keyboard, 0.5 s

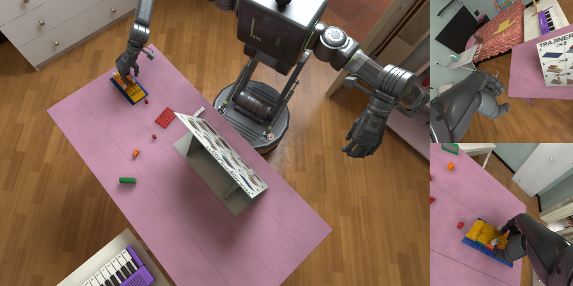R -353 1140 769, 0 100 0, -76 0 -65, 19, tips 15 23 124, 15 71 125, 6 44 74, -10 40 66, -22 39 60. L 428 814 324, 0 100 0, 32 0 95, 26, tips 15 -26 124, 21 -67 126, 4 -67 125, -12 -68 122, -28 -70 109. Base. Camera 1223, 2 93 37, 100 -3 0

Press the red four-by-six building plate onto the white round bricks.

R> r17
